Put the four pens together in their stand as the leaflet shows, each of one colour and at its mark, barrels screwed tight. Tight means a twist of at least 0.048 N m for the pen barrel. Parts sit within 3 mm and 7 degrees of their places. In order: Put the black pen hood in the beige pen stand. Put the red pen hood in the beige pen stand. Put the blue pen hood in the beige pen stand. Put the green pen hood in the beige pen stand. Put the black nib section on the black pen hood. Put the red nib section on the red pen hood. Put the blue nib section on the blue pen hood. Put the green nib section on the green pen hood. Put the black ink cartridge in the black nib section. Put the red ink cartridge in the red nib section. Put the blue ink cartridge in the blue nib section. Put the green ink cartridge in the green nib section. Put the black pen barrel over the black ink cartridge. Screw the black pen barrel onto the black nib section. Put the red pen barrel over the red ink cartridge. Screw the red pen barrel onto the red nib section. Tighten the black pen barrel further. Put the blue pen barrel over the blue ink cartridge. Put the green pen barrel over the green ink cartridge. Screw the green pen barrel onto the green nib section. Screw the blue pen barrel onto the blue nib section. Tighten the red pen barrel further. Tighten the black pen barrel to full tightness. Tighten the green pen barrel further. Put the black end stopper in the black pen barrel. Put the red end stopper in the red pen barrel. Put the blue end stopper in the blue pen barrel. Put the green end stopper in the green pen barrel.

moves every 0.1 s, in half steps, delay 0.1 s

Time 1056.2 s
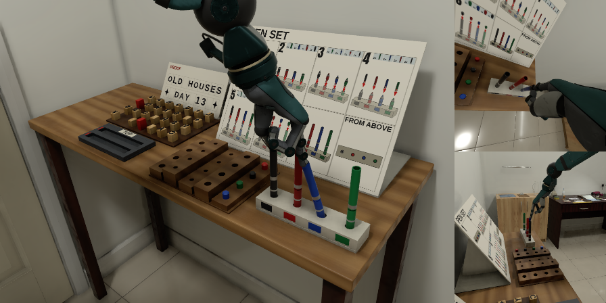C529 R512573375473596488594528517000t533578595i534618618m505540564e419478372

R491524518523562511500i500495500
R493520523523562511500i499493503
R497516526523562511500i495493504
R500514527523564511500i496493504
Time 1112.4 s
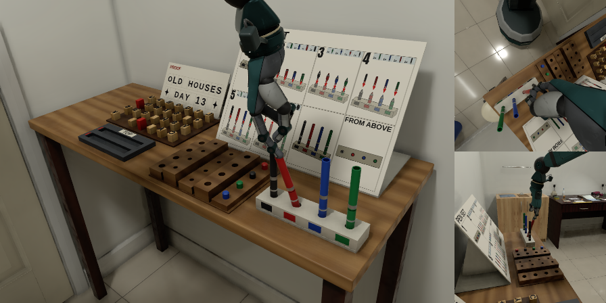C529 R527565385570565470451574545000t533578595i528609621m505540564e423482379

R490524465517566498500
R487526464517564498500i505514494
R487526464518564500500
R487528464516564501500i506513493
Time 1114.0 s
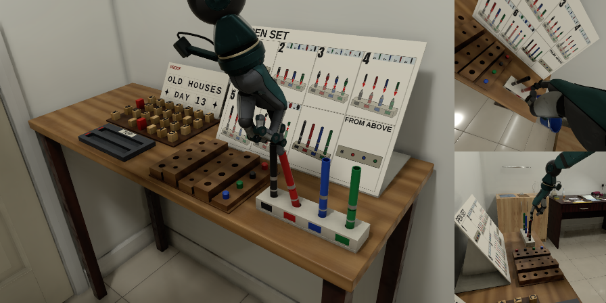C529 R507571380480592466580535548000t533578595i532618617m505540564e417476375

R481526498520564508500i501499501
R483524502520564510500i500498502
R486524507520564510500i500497502
R490522512520564510500i499497502
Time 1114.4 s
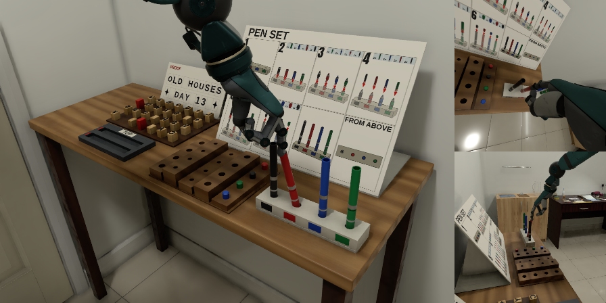C529 R503573384470595493594530514000t533578595i532617618m505540564e414474375

R492520515521564512500i498497502
R494518519520562513500i498497502
R497518521520564513500i497497502
R499516525521564512500
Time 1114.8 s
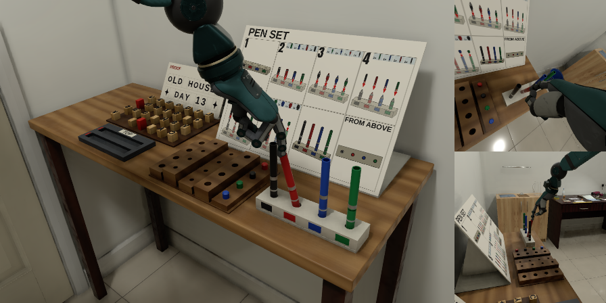C529 R502573390472594521592532477000t533578595i533614619m505540564e413472375

R504516527521564512500i496497502
R507516528522564514500i496497502
R507514528522566514500
R508514530522566514500i495499501
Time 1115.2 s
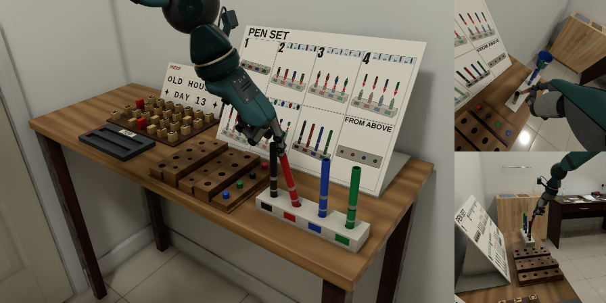C529 R505572395486588546573541445000t533578595i533609622m505540564e412472376

R510512531521564512500i495501500
R513510531521564512500
R515510531521566512500i494502499
R517510530521566512500i494502499
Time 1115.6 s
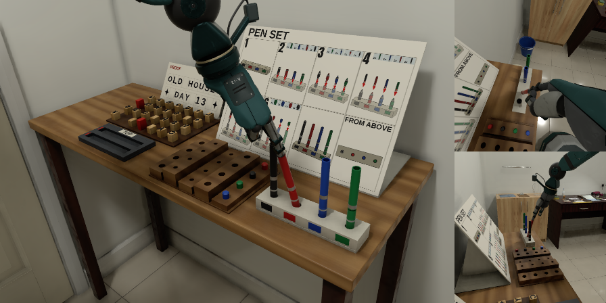C529 R508570399508579561542553426000t533578595i532606623m505540564e412472377

R519510526521566512500i494503499
R520510523520566510500i494506498
R521508521520566510500i493507498
R522508518521566507500
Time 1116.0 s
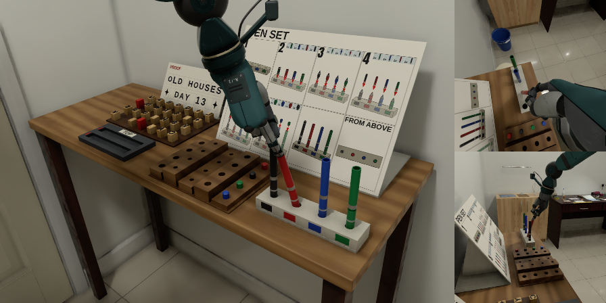C529 R514569401533570563505565424000t533578595i529602624m505540564e414474379

R523508515521566506500
R521510512521566506500i496510497
R521508507521566506500i497511496
R521508503521568506500i498513496
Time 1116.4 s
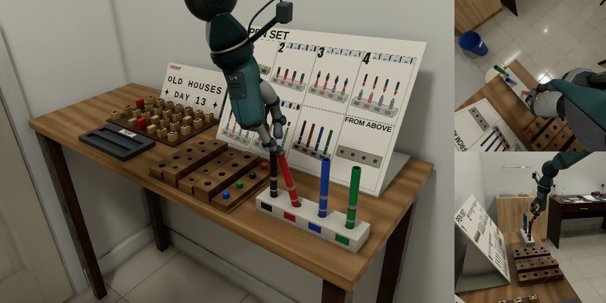C529 R520567400558564551471574440000t533578595i525600624m505540564e416475380

R521508498521568506500i499514495
R518510496518562505500i499516494
R511512499512540503500i500516494
Ri500518493
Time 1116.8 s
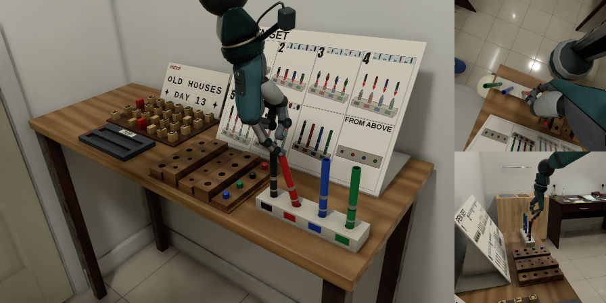C529 R525566396573561530447579468000t533578595i524602624m505540564e419478380

R500514509502504499500i501519492
Ri502520492
Ri502521491
Ri503520491
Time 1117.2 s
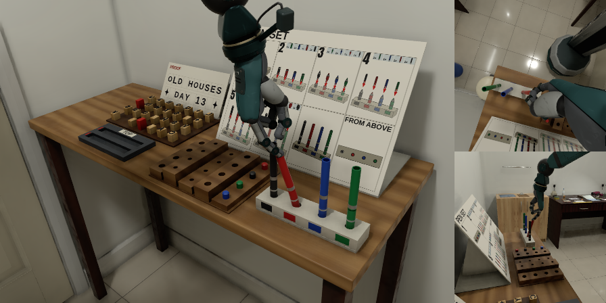C529 R525566397574561528446579470000t533578595i525606623m505540564e419478380

Ri503519491
Ri504519490
R503516505i504519490
R512514507500502500500i504519490
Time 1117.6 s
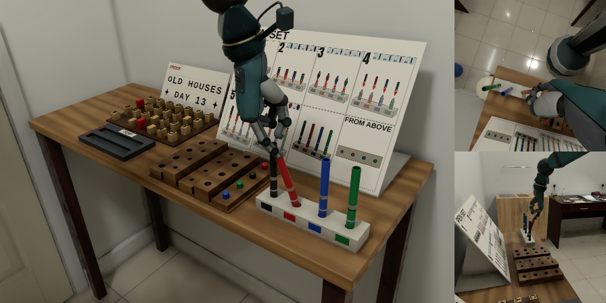C529 R525566397574561528446579470000t533578595i528609622m505540564e419478381

R523512507499502503500
R530510507500500504500i503516492
R533510508500500504500i503515492
R533512508500500504500
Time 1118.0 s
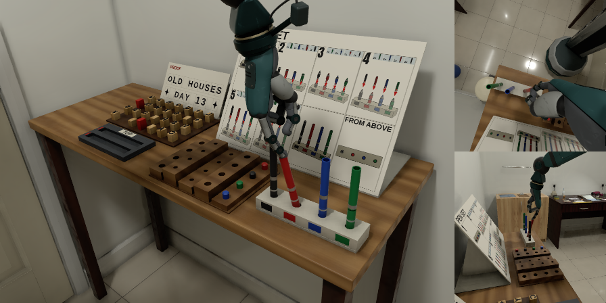C529 R529565397572564527443577470000t533578595i529616619m505540564e422481381

R532514507499500503500
R523514507500500500500i503508495
Ri502506496
Ri501504498
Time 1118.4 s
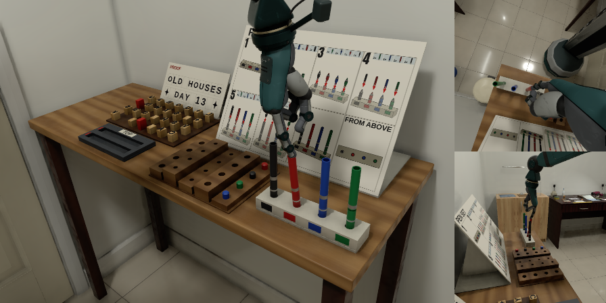C529 R533564397569567526440574470000t533578595i531620617m505540564e428487382

Ri500502499
R504514507501500497500i499502499
R505512506i499505497
R504508507i498504498
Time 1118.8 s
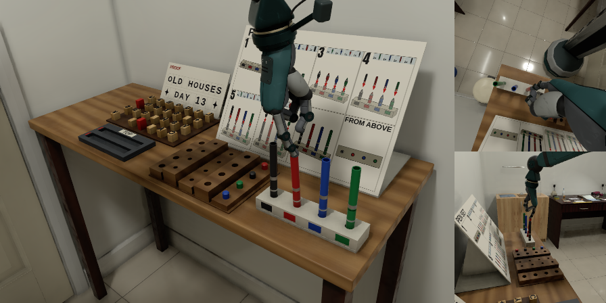C529 R533564397569567526440574470000t533578595i531616618m505540564e428488382

R504504507i498503498
R502500508i498502499
R502498508500496496500i499502500
R495494509496480497500i499500500
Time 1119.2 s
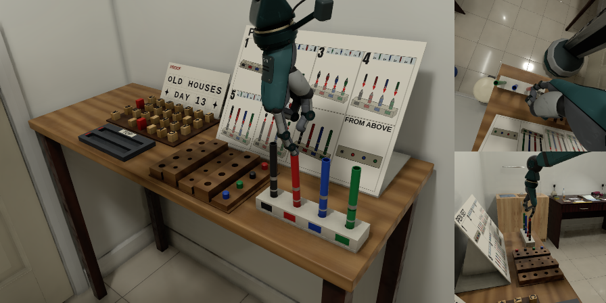C529 R534564398570566527441575469000t533578595i529617618m505540564e428487382

R488494512492458497500i499499501
R479498517485428496500i499496502
R470502517480408496500i500494503
R465504510478398495500i500494502
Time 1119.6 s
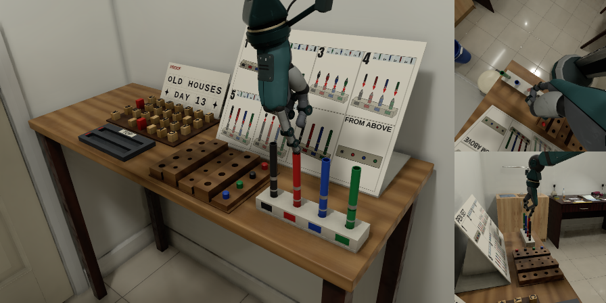C529 R530564401557568546458572445000t533578595i528615620m505540564e426485382

R465506506478396495500
R466506499479398497500
R465508492477400498500
R468506484479400497500
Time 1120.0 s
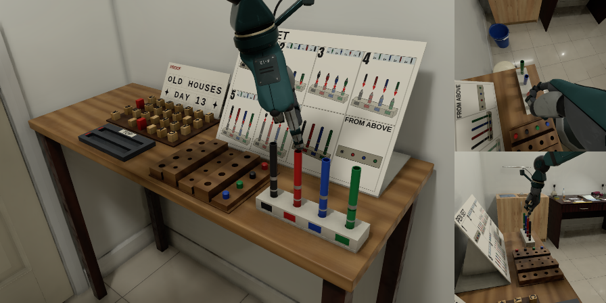C529 R521565403517576563511562422000t533578595i528610621m505540564e422481380

R472506478477398498500
R478504473477398498500
R482504471477400498500
R487504469479400497500
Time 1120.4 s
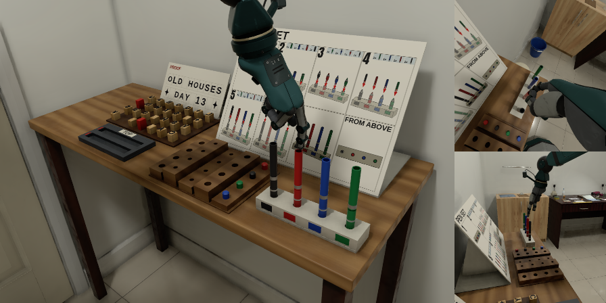C529 R514566397477585547564549441000t533578595i528610621m505540564e421480378

R490502465477400498500
R498502463477398498500
R503502465477398498500
R513500467478398500500
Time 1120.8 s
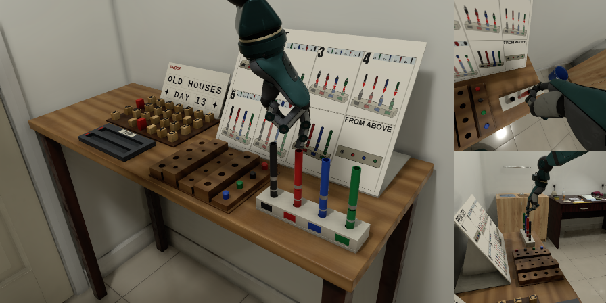C529 R512567388459591508590542492000t533578595i528610621m505540564e423481376

R518498469478396500500
R524496473478396500500
R526494476477394498500
R530492483477392498500
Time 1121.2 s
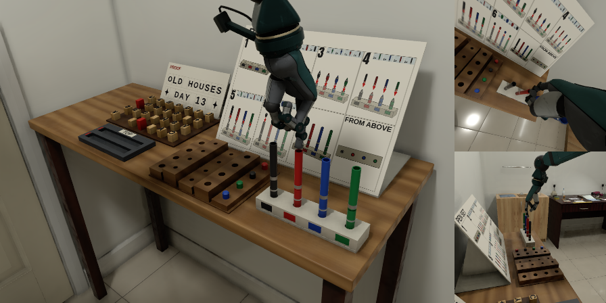C529 R517566381470589465575545549000t533578595i528610621m505540564e427485376

R535492490477392498500
R539492499477392498500
R540494505477392498500
R537494513477390498500
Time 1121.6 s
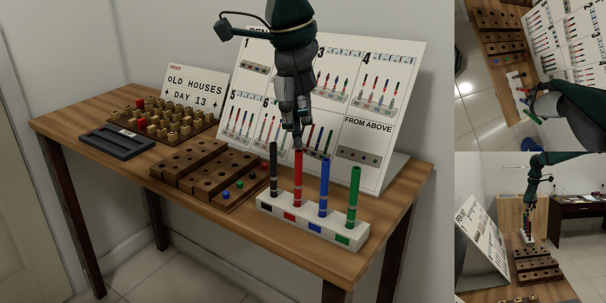C529 R526564378509581442522555580000t533578595i528610621m505540564e430490377

R533494517477390498500
R527496523477390498500
R523496529477390498500
R515496535479390497500
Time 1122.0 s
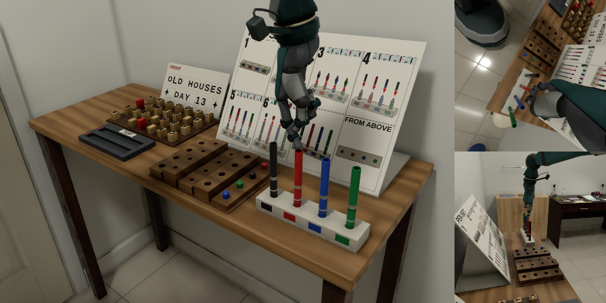C529 R534563383554571455463568564000t533578595i528610621m505540564e432493379

R508498539479394497500
R501498530483412497500
R500498522488436497500
R501500511493464499500
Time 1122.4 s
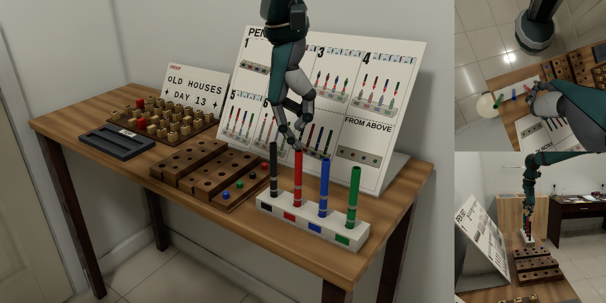C529 R536562392575566493435575514000t533578595i528610621m505540564e430490382

R500500504
hold
hold
hold
hold
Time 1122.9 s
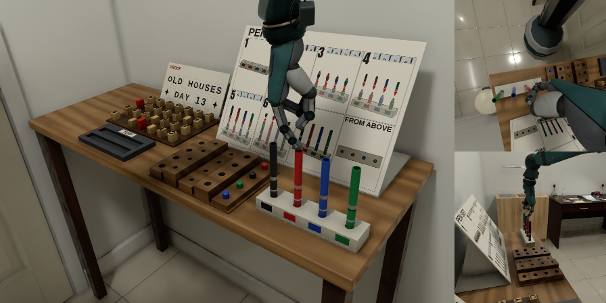C529 R536562393575566497435575509000t533578595i528610621m505540564e430490382

hold
R500502500
R503506501
R503508501
R503510501
R500508500
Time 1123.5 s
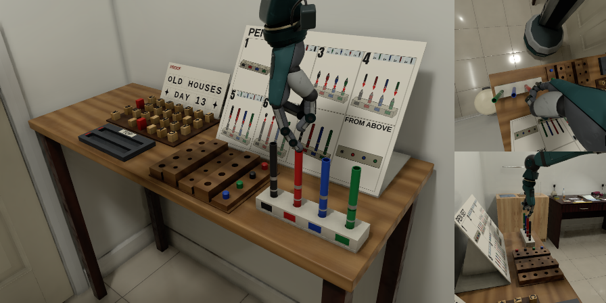C529 R537564393575566497434575509000t533578595i528610621m505540564e430491382

R500506500
R502506499
R502508499
R502508499
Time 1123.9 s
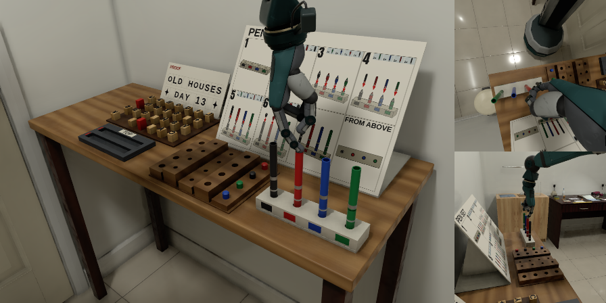C529 R537564393575566497434575509000t533578595i528607622m505540564e431491382

Ri501503499
R499508498
R495510498501500497500i501505499
R488510497500500496500i501506498
R485510496500500496500i501507498
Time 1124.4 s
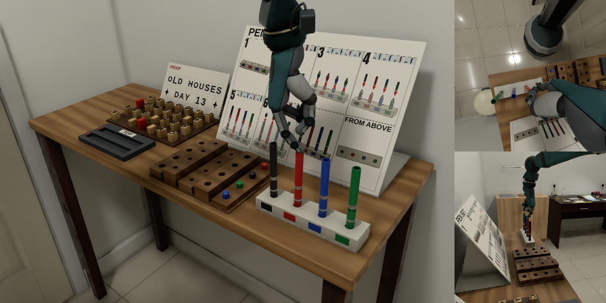C529 R536565393575566497434575509000t533578595i528605623m505540564e430491382

R482512495500500496500
R480512496501500493500i501508497
R479512494
R482512495500500496500
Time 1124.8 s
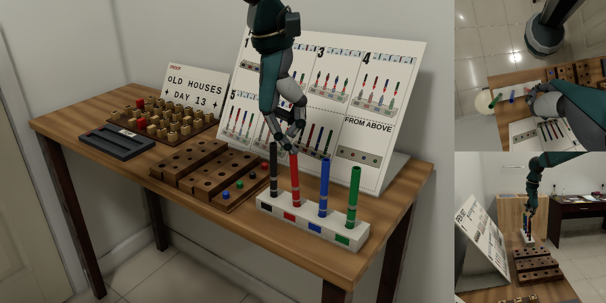C529 R532565392577563497437577510000t533578595i528603624m505540564e425484381

R488512495i501511496
R492512497501500497500i502512496
R496512497i502513495
hold
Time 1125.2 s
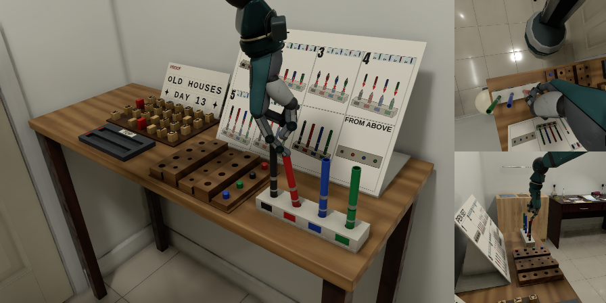C529 R529565391578562497438578510000t533578595i528604624m505540564e423482380

Ri502513495
Ri503515494
hold
Ri503515493
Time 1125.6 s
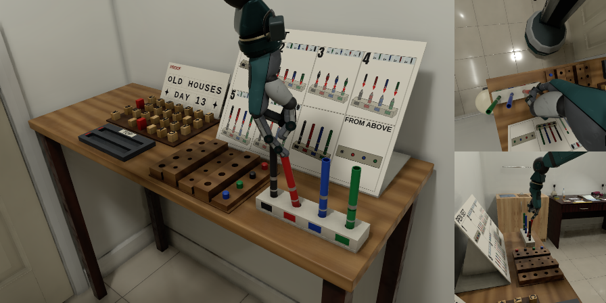C529 R529565391578562497438578510000t533578595i528606623m505540564e423482380

hold
Ri503515493
Ri503516493
R501514493504516498500
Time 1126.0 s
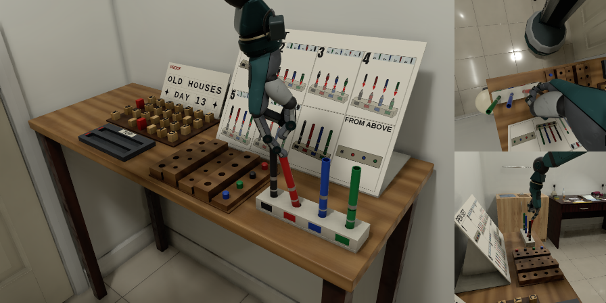C529 R529565391578562497438578510000t533578595i528608622m505540564e423482380

R502516481511540499500i503515492
R500518473516558501500
R498520468516566501500i504515492
R497522466516566501500i504514493
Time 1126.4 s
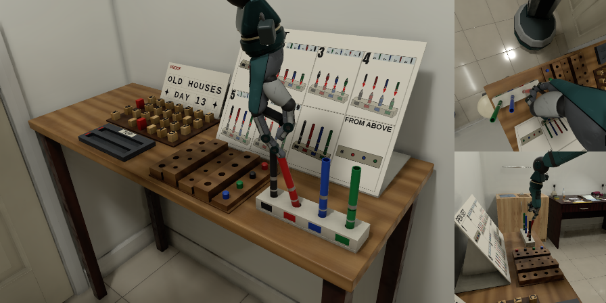C529 R529565388575564483442576529000t533578595i528610621m505540564e424483380

R496522464515566499500i504513494
R494522465515566499500
R492522466515566499500
R488524466515564499500
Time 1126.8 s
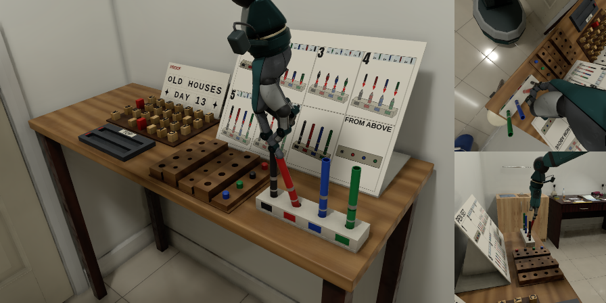C529 R526566382560568458463570561000t533578595i528612620m505540564e425484379

R486524467515564499500i504510495
R486526467515566499500
R483526466515566499500
R480526468515564499500i504509496
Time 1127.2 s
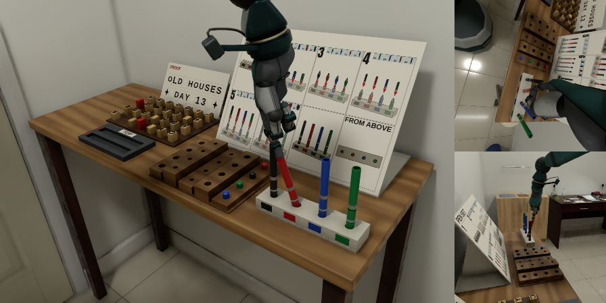C529 R522567378536575444495561579000t533578595i528612620m505540564e425483377

R481526469515564499500i504508496
R480526472516564501500
R479526475516566501500
R478526477517564503500i504506497
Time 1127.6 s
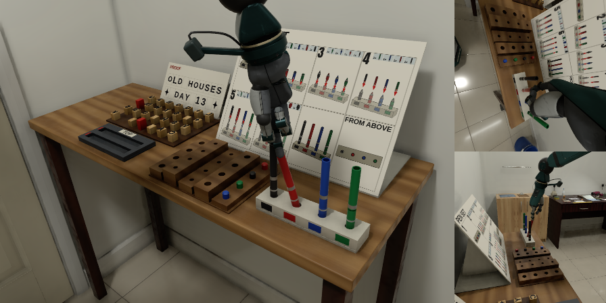C529 R517568377510582443533551579000t533578595i529613620m505540564e423481376

R475528481517564503500
R475528485517564503500i503505498
R477528489518564505500i502504498
R479526493519564506500i502503499
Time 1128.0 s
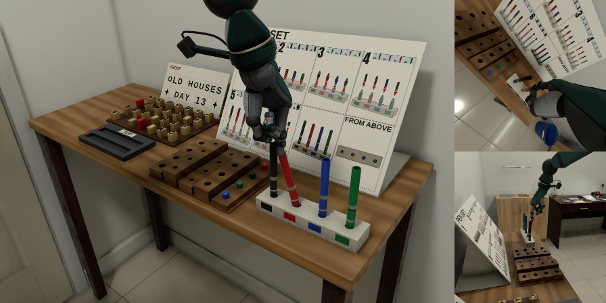C529 R511570378487589456567541562000t533578595i530614620m505540564e420478375

R480526496519564506500
R480526501519564506500i501501499
R481524502520564508500i501501499
R483522506518564509500
